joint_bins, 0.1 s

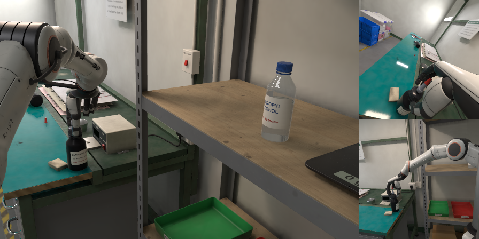R joints -103 56 55 25 39 -52, -231 803 166, -15 3 -99, -55 83 11, 58, tips 22 27 177, 34 106 178, 8 106 178, -14 57 94, -30 56 85. Torso joints 530. Camera 368 -183 625, -20 91 -36, 97 23 3

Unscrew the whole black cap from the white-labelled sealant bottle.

128 126 133 128 121 145 108 128 128 128 128 128 128 128 128 128 128 128 128 128 128 128 128
